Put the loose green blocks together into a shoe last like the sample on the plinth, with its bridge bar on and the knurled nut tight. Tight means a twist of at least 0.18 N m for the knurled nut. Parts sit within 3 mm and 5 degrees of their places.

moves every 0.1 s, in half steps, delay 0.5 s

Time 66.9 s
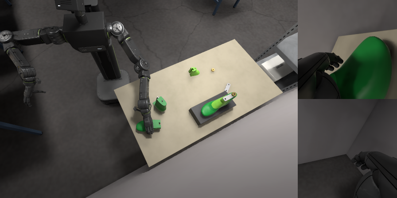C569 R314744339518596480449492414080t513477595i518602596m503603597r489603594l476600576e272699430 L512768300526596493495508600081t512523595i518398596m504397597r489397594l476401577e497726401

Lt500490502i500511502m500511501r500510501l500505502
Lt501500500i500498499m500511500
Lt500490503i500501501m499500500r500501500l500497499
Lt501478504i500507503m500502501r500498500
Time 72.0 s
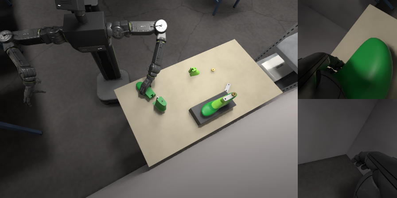C569 R314744339518596480449492414080t513477595i518602596m503603597r489603594l476600576e273699430 L505767373510596475577509564081t513517600i517404600m503405603r489406600l477413586e529695463

L498448503
L500420504
L499404506
L500404504
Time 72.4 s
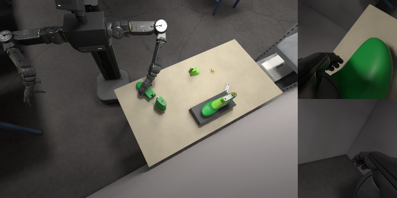C569 R314744339518596480449492414080t513477595i518602596m503603597r489603594l476600576e273699430 L505767373510596475577509564081t512523596i518398596m503398597r489397594l476402578e529696463

L500418504
L501448503
hold
hold
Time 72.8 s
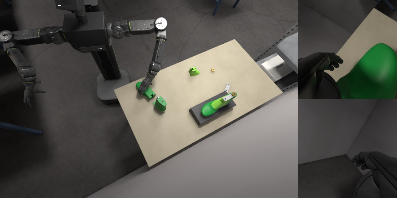C569 R314744339518596480449492414080t513477595i518602596m503603597r489603594l476600576e273699430 L505757373510596475577509564081t512524596i518398596m503398597r490397594l476400576e529689466

hold
hold
L499498502
B500500504
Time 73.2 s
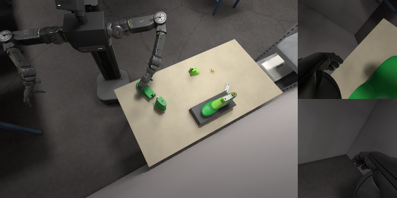C569 R314744339518596480449492414080t513477595i518602596m503603597r489603594l476600576e273699430 L505745373510596475577509564081t512524596i518398596m503398597r490397594l476400576e528685468

B500500514
B500500529
B499500544
B499500556
B499500564
B499500569
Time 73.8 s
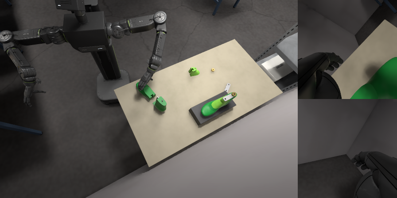C569 R314744339518596480449492414080t513477595i518602596m503603597r489603594l476600576e273699429 L505744374510596475576509564081t512524596i518398596m503398597r490397594l476400576e528684469

B499499570
B500499567
B500500561
B499500552
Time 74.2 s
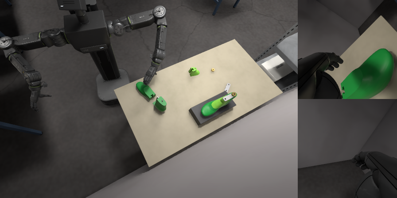C569 R331744330521596483460492409080t513477595i518602596m503603597r489603594l476600576e278699414 L515744388513596476568509573081t512524596i518398596m503398597r490397594l476400576e526684485

B499500539
L498498503 B500500524
B500500510
hold
